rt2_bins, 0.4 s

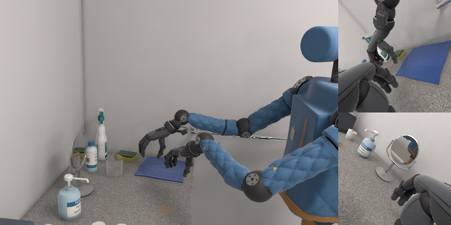R 677 -235 129, 19 7 -98, 92 32 21, 56, tips 17 11 123, 27 83 124, 6 83 124, -16 84 121. L 540 -112 130, 15 -14 -98, -72 66 -21, 56, tips 17 -11 124, 27 -83 125, 6 -83 124, -16 -83 121. Camera 484 1166 737, 8 -96 -28, -99 -10 5

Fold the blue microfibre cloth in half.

0 128 128 100 128 128 128 106 128 128 128 128 128 128 128 128 128 128 128 128 128 128 100 128 128 128 105 128 128 128 128 128 128 128 128 128 128 128 128
